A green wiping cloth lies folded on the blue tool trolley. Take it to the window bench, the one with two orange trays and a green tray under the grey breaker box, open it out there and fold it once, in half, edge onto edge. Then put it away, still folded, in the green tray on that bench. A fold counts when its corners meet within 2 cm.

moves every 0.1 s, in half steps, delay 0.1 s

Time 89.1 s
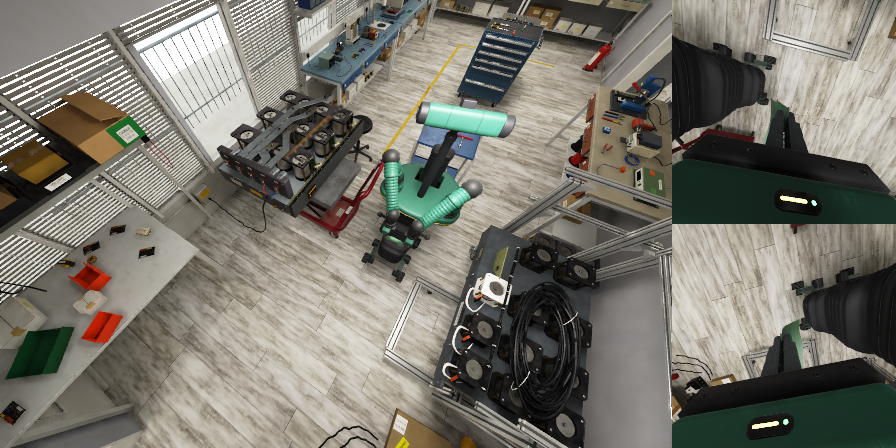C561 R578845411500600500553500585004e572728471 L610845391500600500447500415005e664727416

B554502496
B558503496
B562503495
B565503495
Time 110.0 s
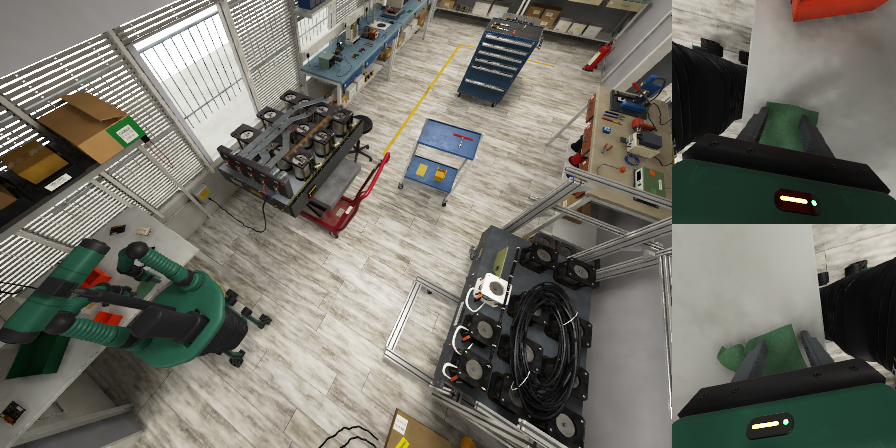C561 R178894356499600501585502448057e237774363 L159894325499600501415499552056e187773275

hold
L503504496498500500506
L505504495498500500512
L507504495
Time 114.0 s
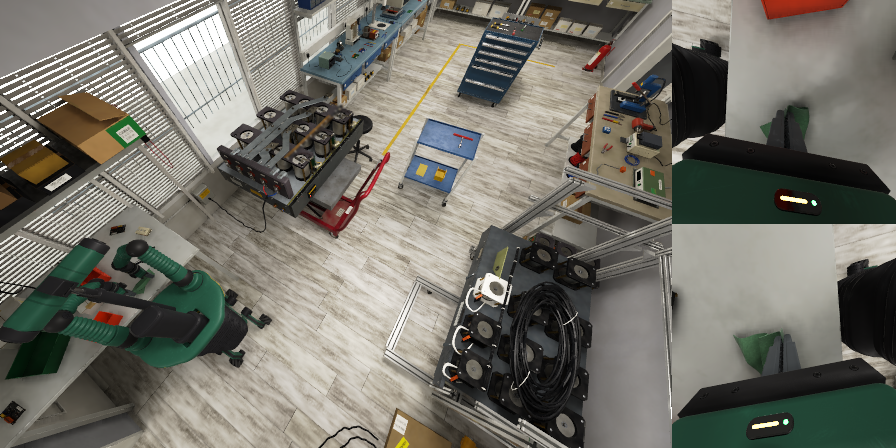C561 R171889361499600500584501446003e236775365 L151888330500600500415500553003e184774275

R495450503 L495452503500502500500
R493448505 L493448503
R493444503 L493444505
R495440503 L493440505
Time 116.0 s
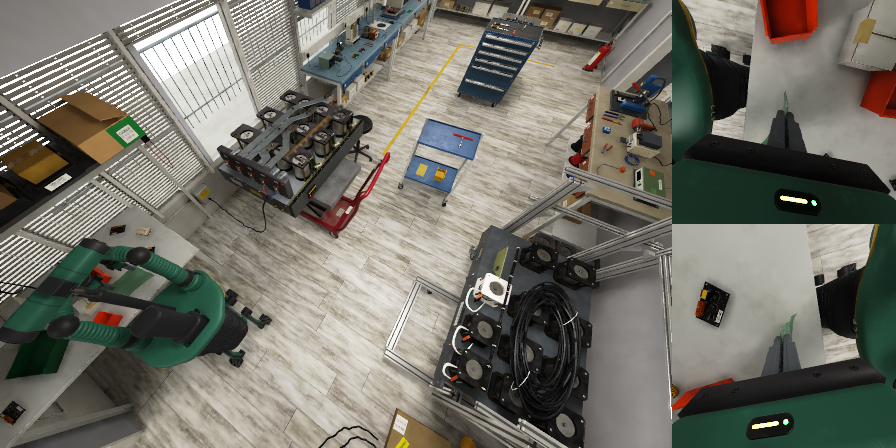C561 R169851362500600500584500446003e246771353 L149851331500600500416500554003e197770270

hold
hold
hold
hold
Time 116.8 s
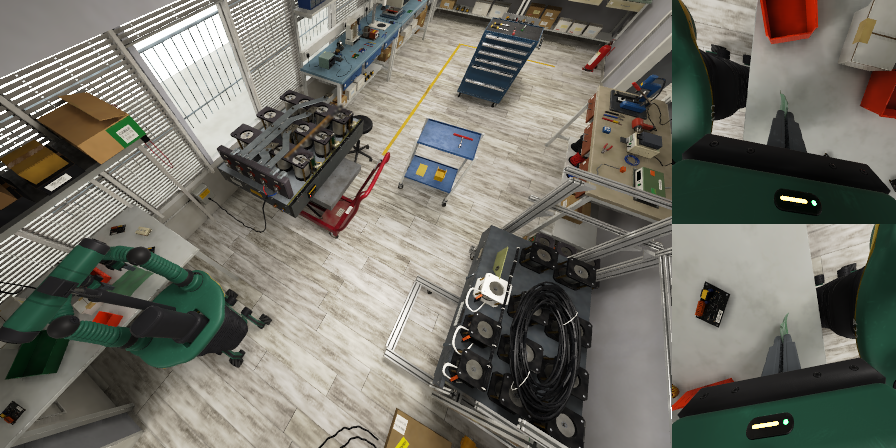C561 R169851362500600500584500446003e246771353 L149851331500600500416500554003e197770270

hold
hold
hold
hold
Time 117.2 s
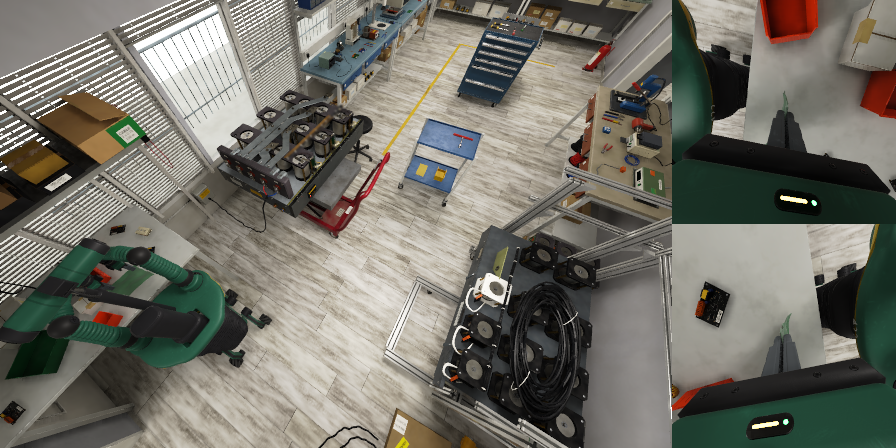C561 R169851362500600500584500446003e246771353 L149851331500600500416500554003e197770270

hold
hold
hold
hold
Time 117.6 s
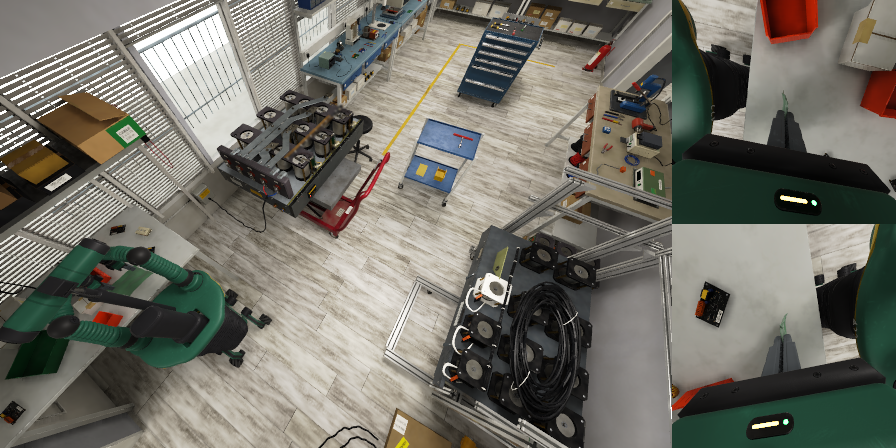C561 R169851362500600500584500446003e246771353 L149851331500600500416500554003e197770270

hold
hold
hold
hold
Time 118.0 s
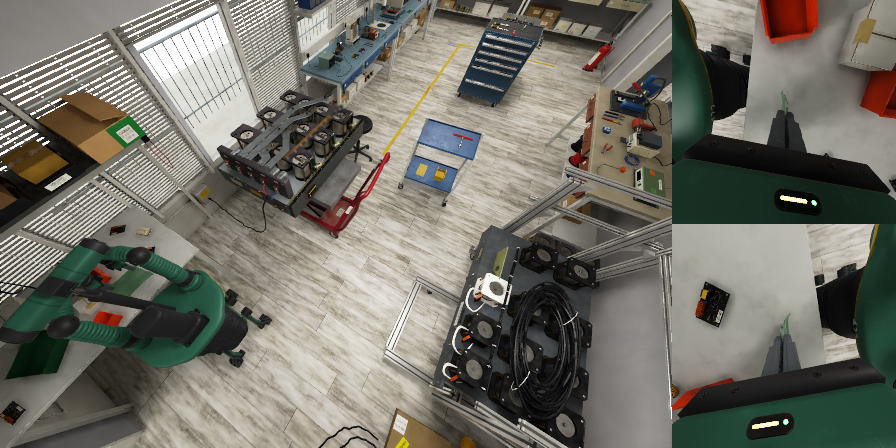C561 R169851362500600500584500446003e246771353 L149851331500600500416500554003e197770270

hold
hold
hold
hold
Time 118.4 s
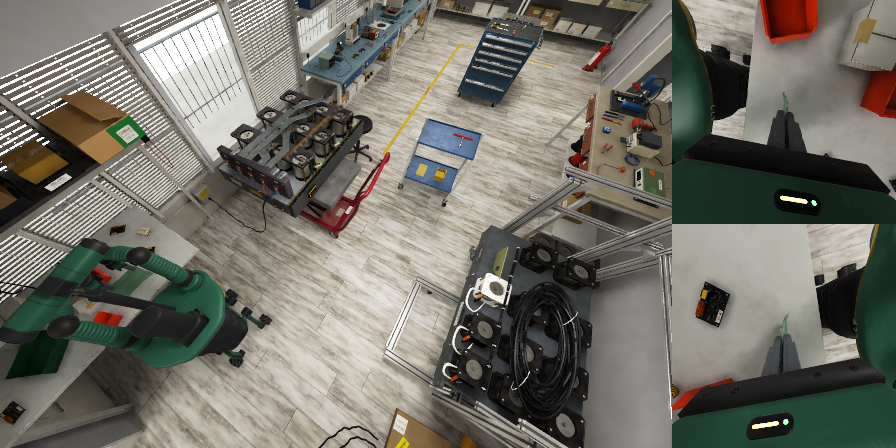C561 R169851362500600500584500446003e246771353 L149851331500600500416500554003e197770270

hold
R504498499 L504498499
R518498489 L518498489
R534498477 L534498477
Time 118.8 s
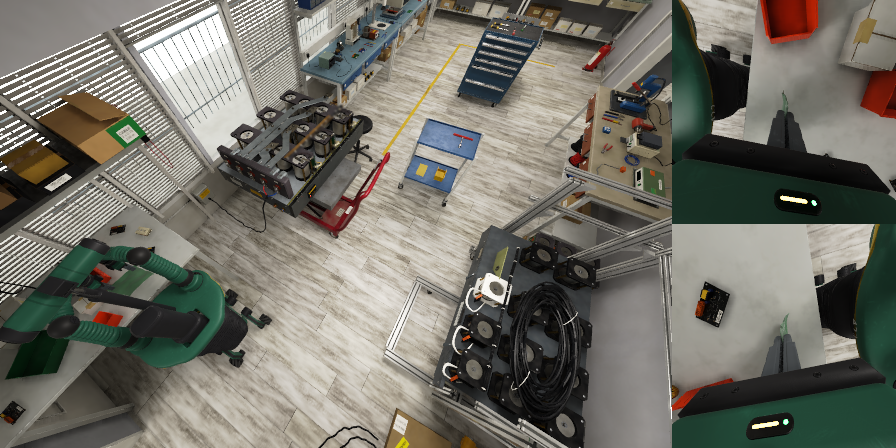C561 R170851361500600500584500446003e247770351 L150851331500600500416500554003e199770270

R550498468 L548498468
R552502466 L550502466
R530516481 L530516481
R500532500 L502532500
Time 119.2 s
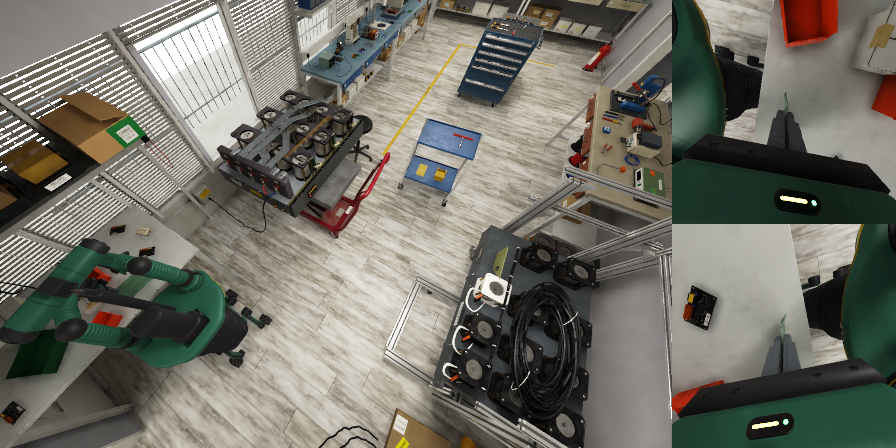C561 R179853355499600501584501446003e254770339 L159853325499600501416499554003e209770267

R477540516 L477540516
R468540523 L466540523
R464538522 L463538524
R464540522 L465540525
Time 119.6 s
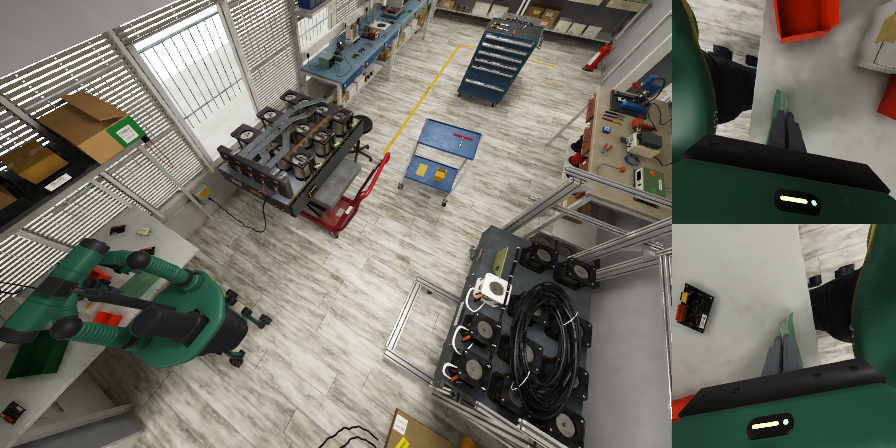C561 R173862360501600500584499446003e247771352 L153862329501600500416501554003e198770270

R461542524 L463542524
R459544525 L459544525
R459544525e453528563 L459544525
R459544527 L461544526e434524519
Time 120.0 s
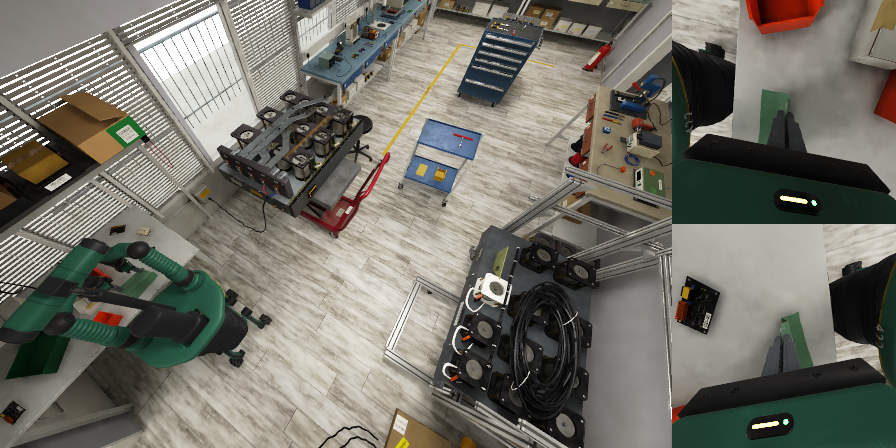C561 R164871365501600500584499446003e237775366 L144871334501600500416501554003e185774275

R461544528 L461544526
R461544526 L459542525
R459542525 L459544525
R459542525 L461544526
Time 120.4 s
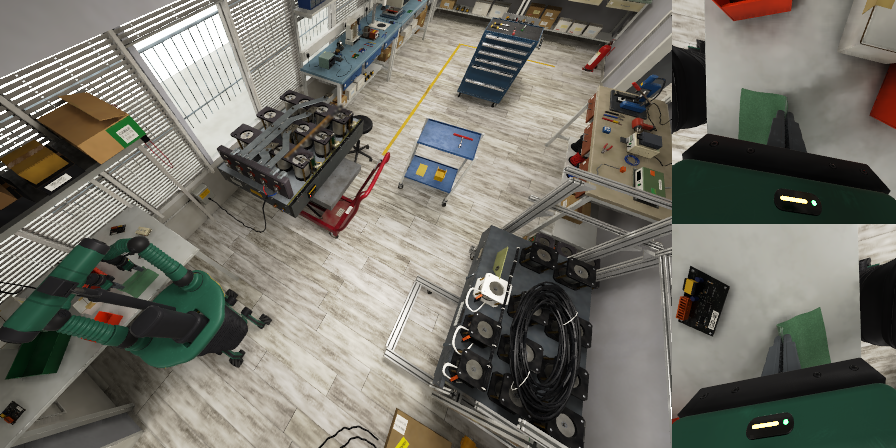C561 R155881370500600500584500446003e227782375 L135881340501600500416501554003e172780279

R461538528 L461540524
R463534526 L461532524
R463526524 L463526524
R466520523 L466520523
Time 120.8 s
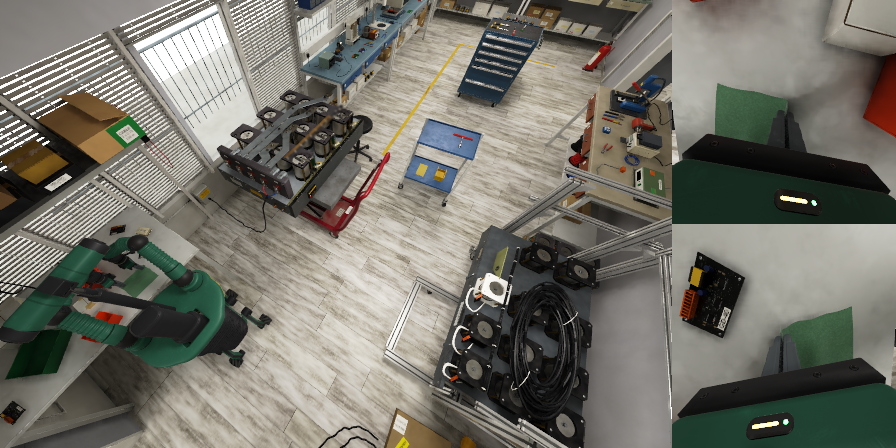C561 R147889376500600500584500446003e219789380 L127889345501600500416501554003e163787285

R468514521 L468516521
R473512518500500502510 L473512518500500502510
R480506513500500502507 L480506513500500502507
R486500510502500500514 L486500508502500502516
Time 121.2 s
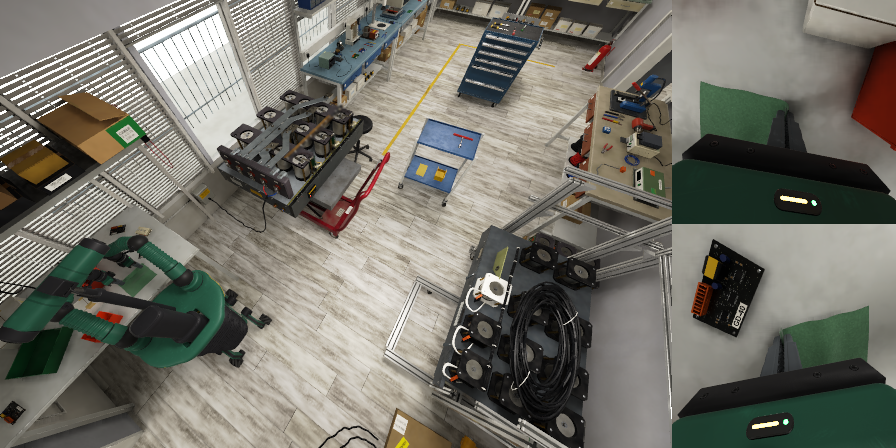C561 R141892380500600499584500446011e214794382 L121892349501600500416501554010e159791288

R491496507 L491496507
R491496505500500500513 L491496507500500500517
R489496506 L489498506500500500500
R486496510500500502514 L486496508500500500514
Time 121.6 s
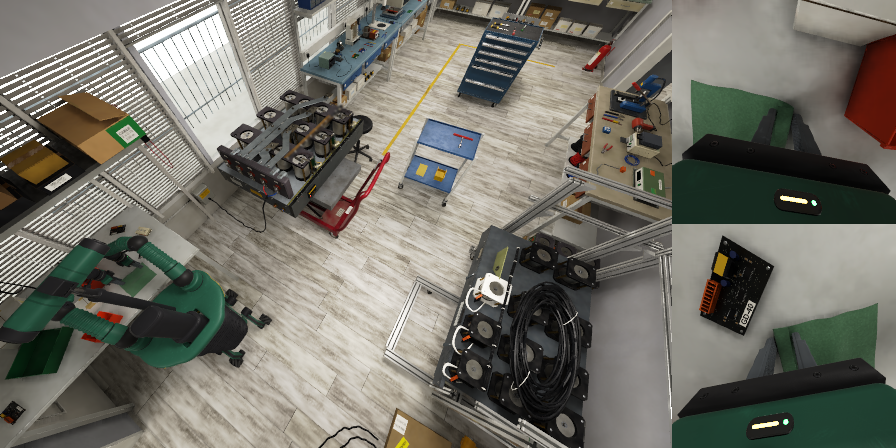C561 R139892381500600500584500446029e212796382 L119892351500600500416500554029e158793289

R486490512 L486490510
R484480511500500500509 L484480511500500502509
R482466511 L480466513
R482452511502500500503 L482452511502500500503
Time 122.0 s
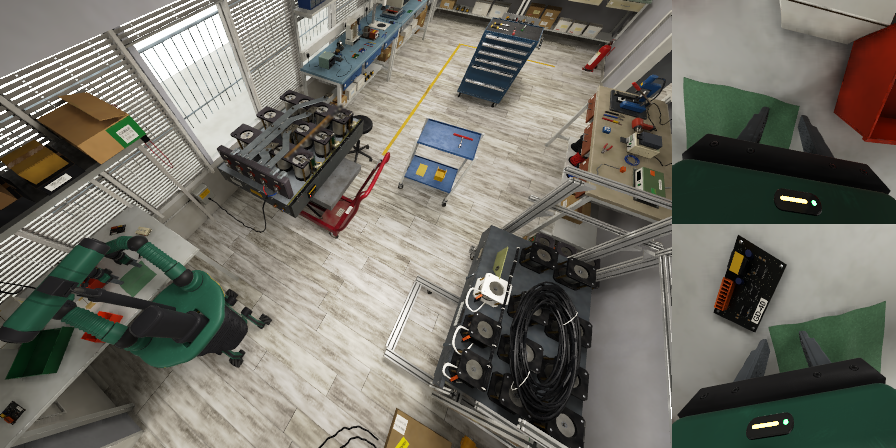C561 R134889384500600500584500446052e210798382 L115889353500600500416500554052e156795292

R493434503 L495434503
R509424493 L509424493500500500500
R518432489 L518432489
R518452491 L518450489
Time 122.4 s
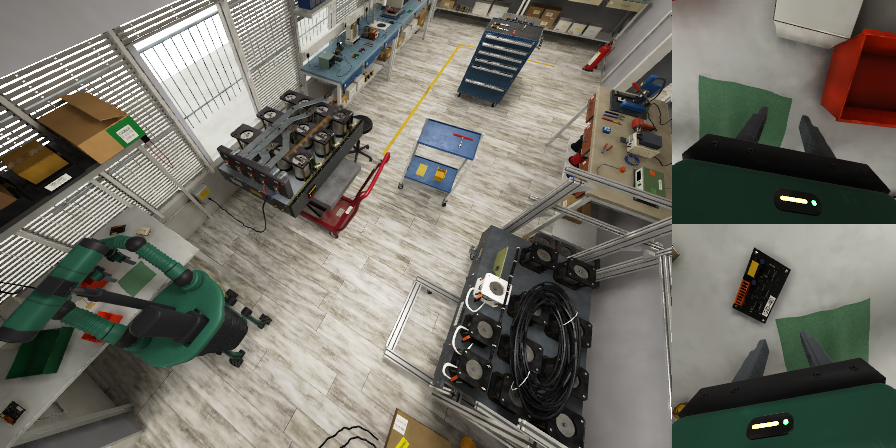C561 R135875384500600501584501446055e212794380 L115875353500600500416500554055e159792290

R509474493 L509474493
hold
hold
R502498498
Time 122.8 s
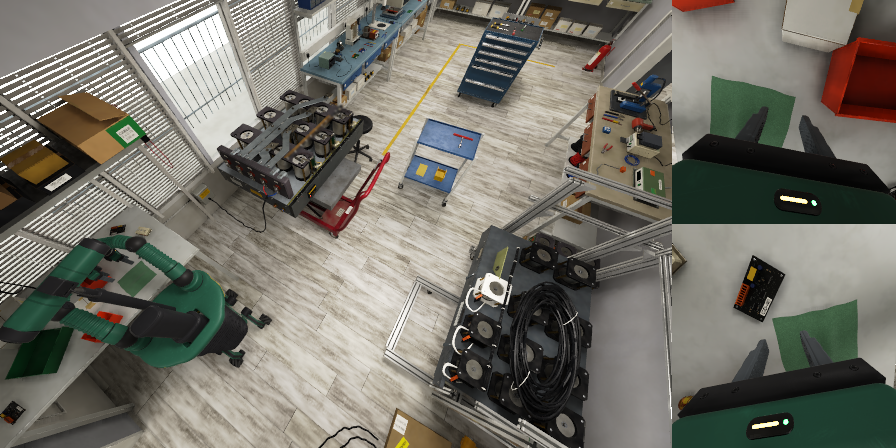C561 R136872383500600500584500446055e214793379 L116872353500600500416500554055e160790289

hold
R502508498 L502508498
R502530500 L502530500
R502552502 L500552502
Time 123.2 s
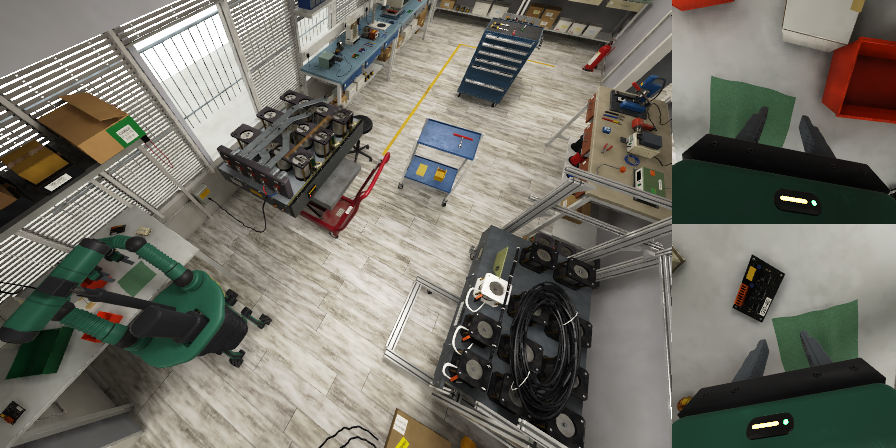C561 R136875383500600500584500446055e213793379 L116875352500600500416500554055e160791289

R499566504498502500500e486524520 L499564506500502500500
R502568502e486526522 L499566504
R502562502 L502560502
R502548500 L502550500
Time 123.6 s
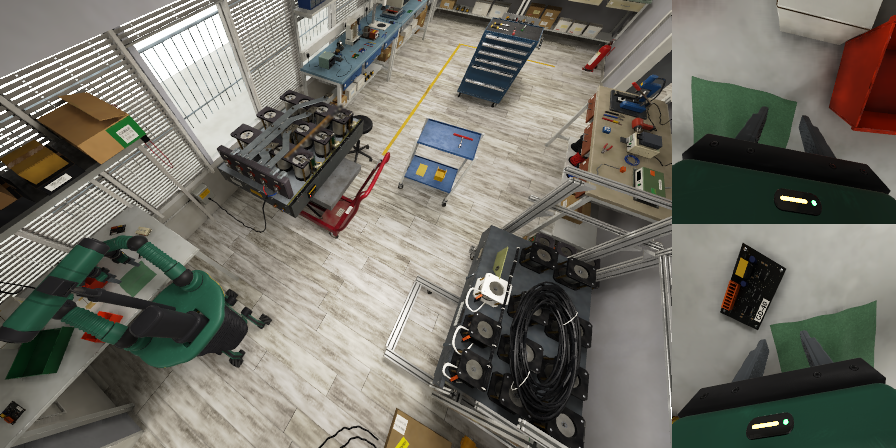C561 R136889384501600499584499445055e211798383 L116889353501600499416501555055e156795292

R502536500 L502536500
R504522499502500500493 L502522498502500500494
R507508497 L505508497
R507504495500500502492 L507506495500500500492
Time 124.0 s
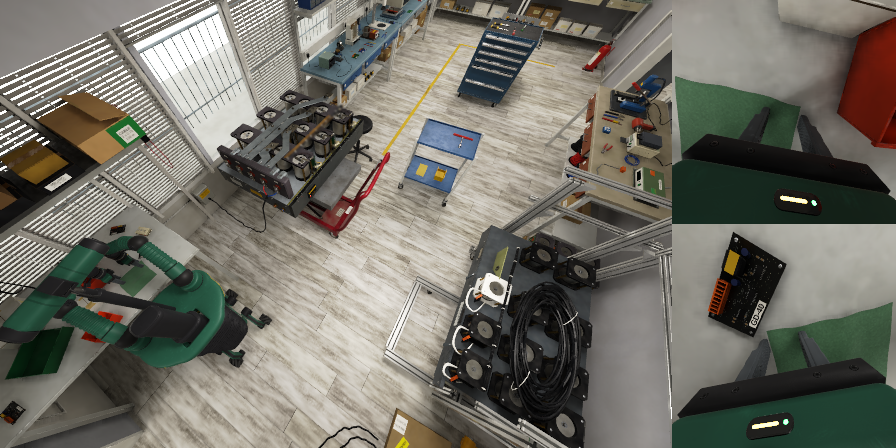C561 R136894384501600500584499445048e209799384 L116894353501600500416500555049e155797292

R507506495 L507506495
R507506495500500500490 L505506495500500502490
R509506495500500500490 L507506493500500500490
R507504497502500500495 L507506495502500500495
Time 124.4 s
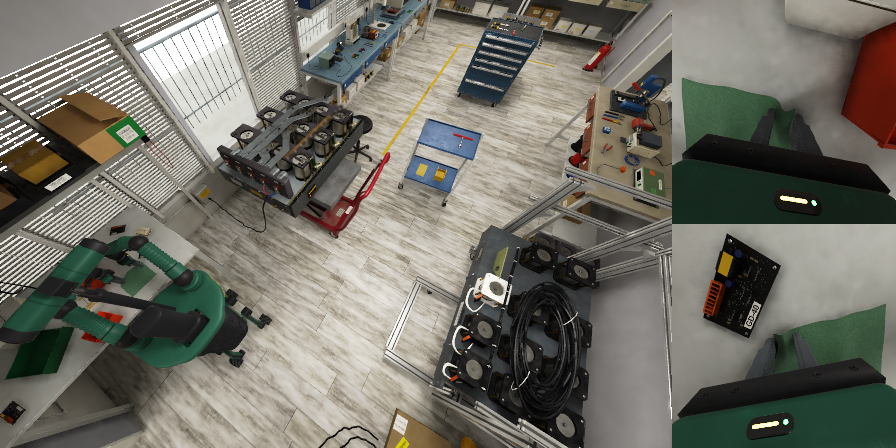C561 R138894383500600500584500445031e211798383 L117894352500600500416500555031e156796292

R507506495 L507506495
R507506495500500500493 L507506495500500500493
R509506493 L509506493
R507506495500500500493 L507506495500500500493
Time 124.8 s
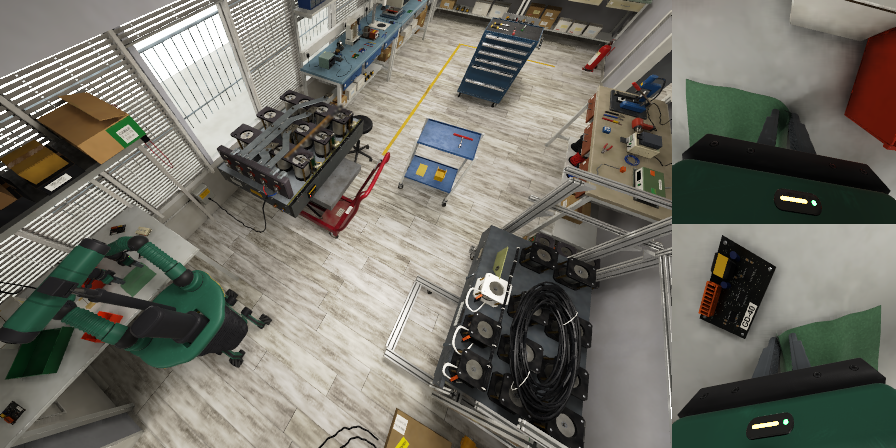C561 R139894382500600500584500445019e211797383 L119894352500600500416500555019e156795291

R509506495 L509506493
R507506495500500500496 L507506495500500500495
R509506493 L509506493
R509506495500500500495 L507506495500500500495
